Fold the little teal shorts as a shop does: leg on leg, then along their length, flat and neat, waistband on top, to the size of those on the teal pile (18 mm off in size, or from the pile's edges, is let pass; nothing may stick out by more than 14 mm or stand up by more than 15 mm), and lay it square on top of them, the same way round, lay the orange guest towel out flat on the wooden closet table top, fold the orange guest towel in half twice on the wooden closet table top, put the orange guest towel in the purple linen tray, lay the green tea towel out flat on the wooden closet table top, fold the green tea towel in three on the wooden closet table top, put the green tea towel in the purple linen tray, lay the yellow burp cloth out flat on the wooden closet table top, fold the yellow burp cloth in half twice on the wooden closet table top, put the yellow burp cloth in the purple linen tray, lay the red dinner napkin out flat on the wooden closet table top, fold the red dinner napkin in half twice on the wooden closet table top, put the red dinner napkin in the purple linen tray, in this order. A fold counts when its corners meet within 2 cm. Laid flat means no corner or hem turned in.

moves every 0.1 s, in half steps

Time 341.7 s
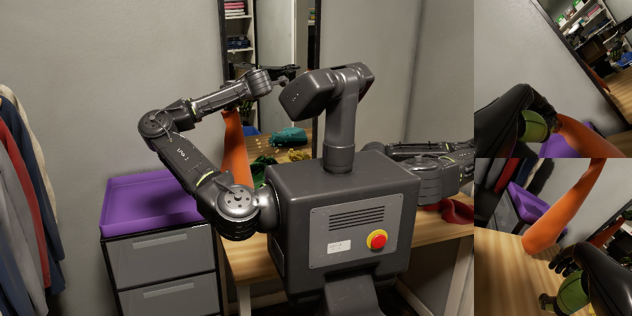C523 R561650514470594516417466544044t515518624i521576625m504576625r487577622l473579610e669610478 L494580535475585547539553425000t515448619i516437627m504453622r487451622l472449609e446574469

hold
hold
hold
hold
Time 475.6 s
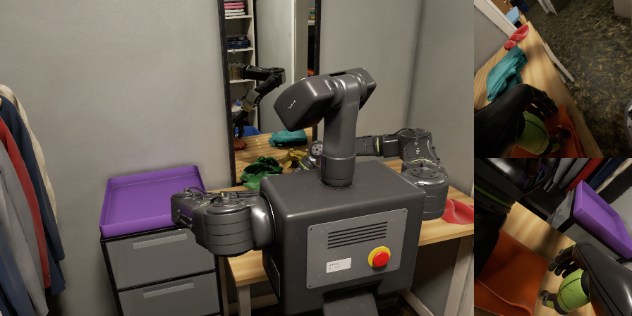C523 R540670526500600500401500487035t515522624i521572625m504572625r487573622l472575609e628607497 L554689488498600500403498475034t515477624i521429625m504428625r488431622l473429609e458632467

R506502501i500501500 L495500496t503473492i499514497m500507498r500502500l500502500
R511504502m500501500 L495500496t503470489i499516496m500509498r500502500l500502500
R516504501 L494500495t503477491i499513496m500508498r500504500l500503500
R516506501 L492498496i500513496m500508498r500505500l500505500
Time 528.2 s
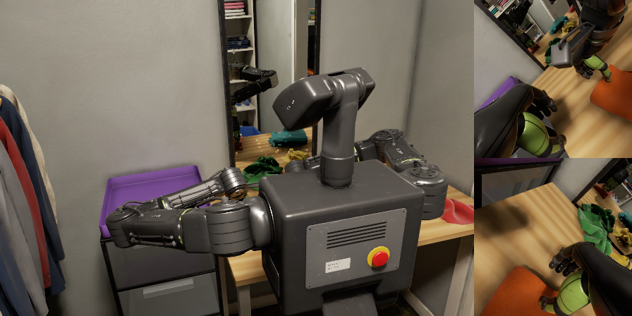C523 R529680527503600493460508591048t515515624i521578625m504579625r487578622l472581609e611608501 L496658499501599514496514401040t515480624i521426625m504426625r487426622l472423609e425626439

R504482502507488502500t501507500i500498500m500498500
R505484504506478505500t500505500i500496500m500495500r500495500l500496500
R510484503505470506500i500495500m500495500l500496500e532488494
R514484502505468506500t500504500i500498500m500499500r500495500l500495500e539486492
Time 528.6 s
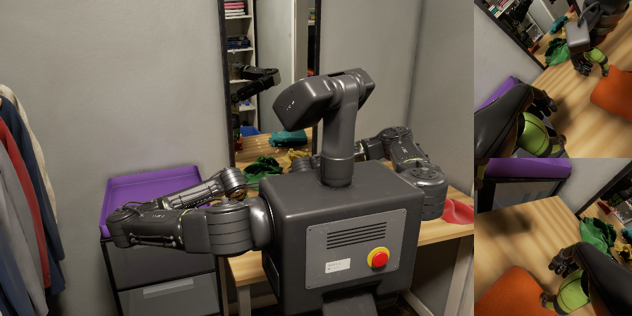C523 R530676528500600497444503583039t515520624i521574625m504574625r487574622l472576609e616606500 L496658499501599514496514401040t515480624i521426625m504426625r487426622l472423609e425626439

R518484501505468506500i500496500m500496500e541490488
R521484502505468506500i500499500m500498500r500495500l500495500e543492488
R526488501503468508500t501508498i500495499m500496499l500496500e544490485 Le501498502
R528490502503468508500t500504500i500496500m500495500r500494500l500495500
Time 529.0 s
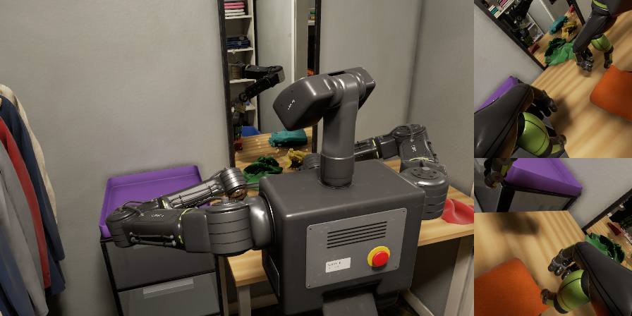C523 R534674529496600500426497567029t516527624i521570625m504571625r487568622l472571609e625604498 L497658499501599514496514401040t515480624i521426625m504426625r487426622l472423609e425625439

R532488504505468506500t500503500l500496500
R535486504505468506500t499501501i500492501m500496501r500494500l500495500
R541490502505468506500t499503500i500496500m500495500l500496500
R543492501505468506500t500504500i500495500m500495500r500495500l500494500
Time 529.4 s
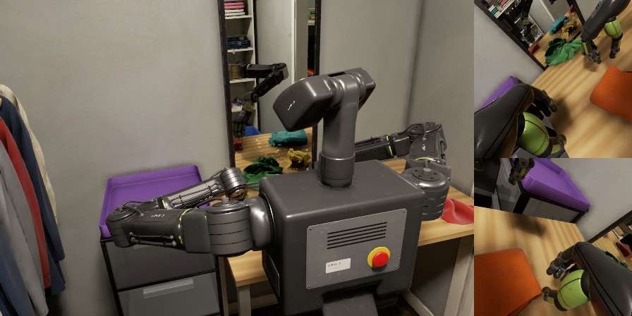C523 R542672530491600502412491548020t515529624i521564625m504565626r487562622l472565609e634601494 L497658499501599514496514401040t515480624i521426625m504426625r487426622l472423609e425625439

R546492501505468506500t500504500i500495500m500494500
R547492503505466506500t500504500m500495500r500495500l500494500
R548494502505466506500t500504500i500494500m500494500
R550494501505468506500t500504500i500494500m500494500r500494500l500494500
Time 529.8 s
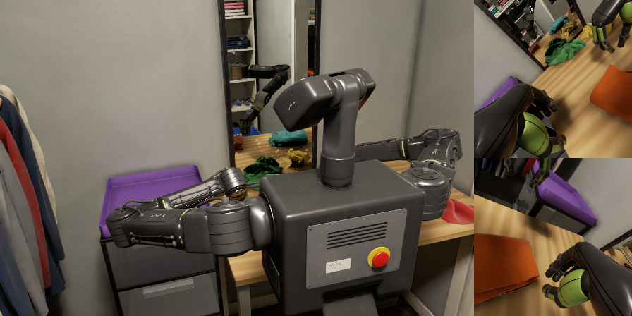C523 R552671531485599502404485525008t515534624i521558626m504558626r487557622l472559609e643605488 L497658499501599514496514401040t515480624i521426625m504426625r487426622l472423609e425625439

R542494499504474505500t500504500i500494500m500494500r500494500l500494500
R529496499504480505500t500504500i500494500m500494500
R514498499t500505500
R506498498500496500500t500505500i500497499
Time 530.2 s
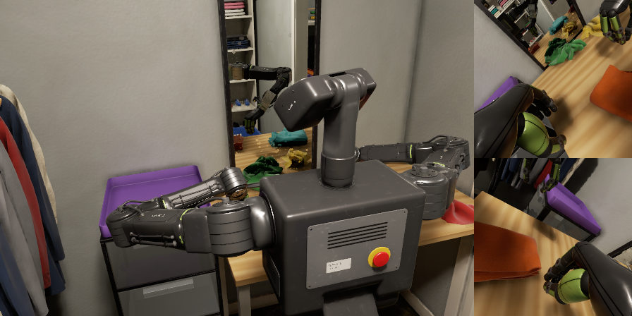C523 R557670531482598502403482513000t515539625i521552626m504551626r487551622l472553610e648610485 L497658499501599514496514401040t515480624i521426625m504426625r487426622l472423609e425625439

R500498497t500505500
Rt500505499i500496499m500498499
Rt501510496i499493497m500497498
Rt501513495i499491497m500496498
Rt502513494i499491496
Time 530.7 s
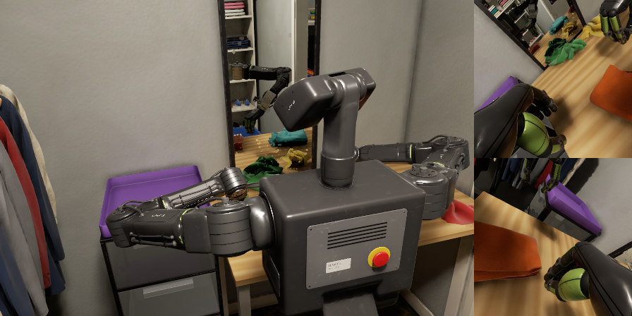C523 R558670531483598502402482513000t515543624i521551626m504549625r487551622l472553609e648610485 L497658499501599514496514401040t515480624i521426625m504426625r487426622l472423609e425625439

R498498497t502515494i499490496m500496498
hold
hold
hold
R500500497500496500500 L513502498498508501500
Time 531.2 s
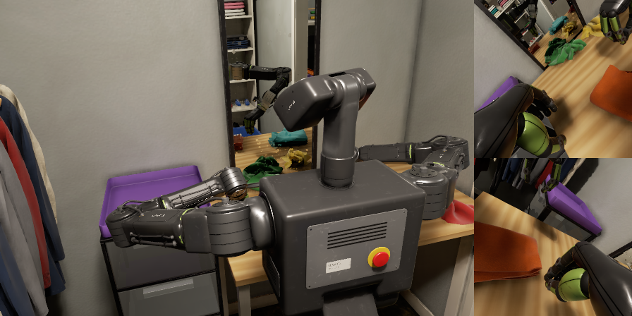C523 R557670531483598502402482513000t514544623i521551626m504549625r487551622l472553609e648610485 L497658499501599514496514401040t515480624i521426625m504426625r487426622l472423609e425625439

R501502494500492500500 L530508498497514502500t500499500
R502506489501488502500 L549514496495522504500i500501500m500501500
R502510486501484502500e497506502 L562518494494528505500i499500500m500499500r500501500l500501500
R502512486501484502500 L567518493494532505500t501495500i500502500m500501500
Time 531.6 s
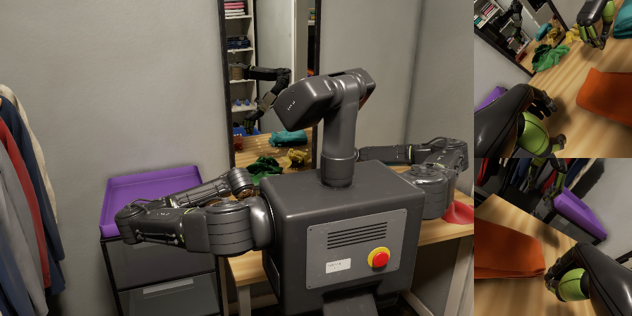C523 R558672529482598501402482505000t514544623i521551626m504549625r487551622l472553609e647611485 L506661499500599510481510402039t515480624i521426625m504426625r487426622l472423609e429627445

R499510486500484500500 L568516495494532505500t500501500i500499500m500499500
R499510486500482500500 L567516493494532505500t500496500i500502500m500501500
R501510484498482501500 L566520492494530505500t500501500i500499500m500499500r500501500l500501500e538502539
R501510484498484501500 L564520493492530503500t500495500i500502500m500501500
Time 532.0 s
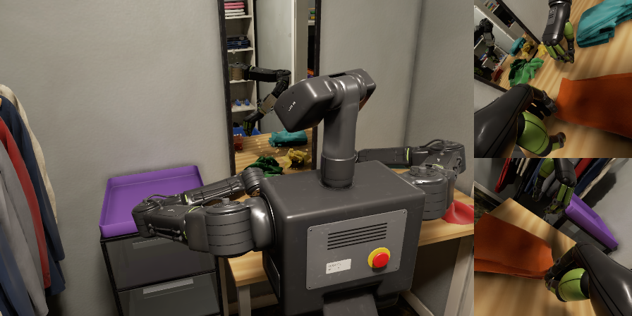C523 R558675526481598498402481492000t514544623i521551626m504549625r487551622l472553609e646614486 L521665498498600505458504409036t515477624i521427625m504426625r487427622l472424609e438629453

R501510484501484502500 L564518493492532503500t500501500m500502500
R501512484501482502500 L564520493494532505500t500497500m500501500
R500512483500482500500 L564520493494530505500t500502500i500499500m500499500r500501500l500501500
R499510486500484500500 L566518492492530503500t500502500i500501500m500501500
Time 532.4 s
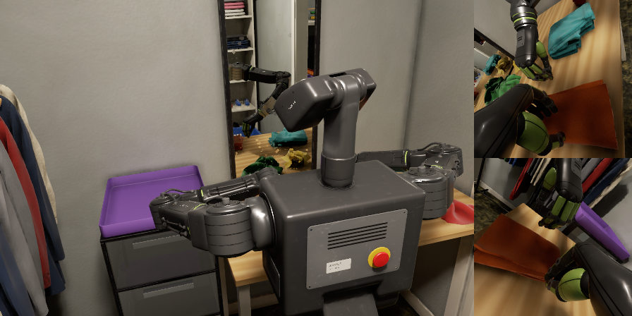C523 R558678523481598496404480480000t514544623i521551626m504549625r487551622l472553609e645616486 L535670497495600500438497422033t515475624i521428625m504427625r487427622l472425609e447630461

R499510486500484500500 L569518492492532503500t500502500i500499500m500499500
R500510483500482500500 L567518490494532505500t500496499i500502500m500501500
R500510483498482501500 L566518489495530504500t500499500m500502500r500501500l500501500
R499510486500484503500 L566518489494530502500t500496500i500502500m500501500
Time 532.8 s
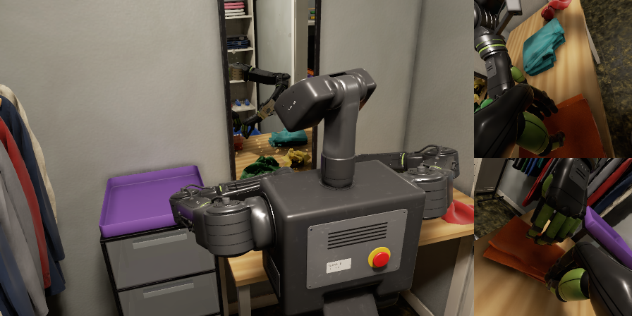C523 R558680520481598493408480468000t514544623i521551626m504549625r487551622l472553609e643619487 L550674495491599496422490439032t515475624i521429625m504427625r487428622l472426609e460631468

R499510486501484502500 L563518491492530503500t501491498i500505499m500503499
R499508488500486500500 L551516492495524504500t500502500i500500501m500501500e551496519
R499504491500490500500 L535510494497518502500i500499501
L518504497
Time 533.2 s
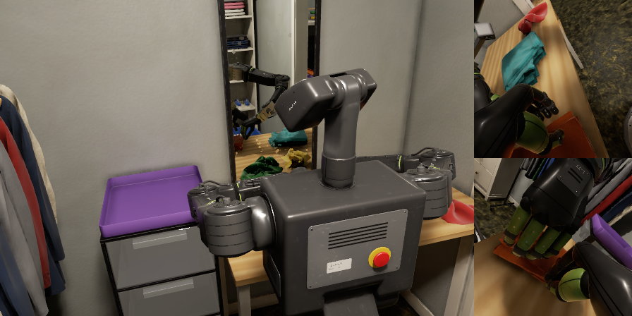C523 R559682518481598491411479459000t514544623i521551626m504549625r487551622l472553609e641620488 L561678494487599494412486455030t515474624i521430626m504429625r487429622l472427609e471631472

hold
L498498497
hold
Li500501499
